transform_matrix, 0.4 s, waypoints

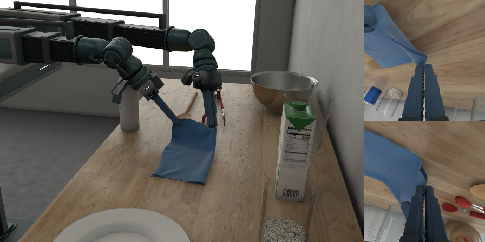R 706 -167 59, 61 14 -78, -36 93 -10, 3. L 807 -162 59, 23 -58 -78, 56 74 -39, 2. Camera 916 -1172 488, -17 91 -39, 98 19 1
right matrix: -0.711 -0.356 0.606 0.706 -0.342 0.928 0.144 -0.167 -0.614 -0.105 -0.783 0.059; gripper: 0.003
left matrix: -0.800 0.557 0.225 0.807 0.349 0.736 -0.581 -0.162 -0.489 -0.386 -0.782 0.059; gripper: 0.002

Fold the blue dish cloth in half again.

right matrix: -0.678 -0.034 0.734 0.704 -0.026 0.999 0.023 -0.225 -0.734 -0.004 -0.679 0.084; gripper: 0.000
left matrix: -0.959 0.209 0.193 0.809 0.011 0.706 -0.708 -0.217 -0.284 -0.677 -0.679 0.084; gripper: 0.000
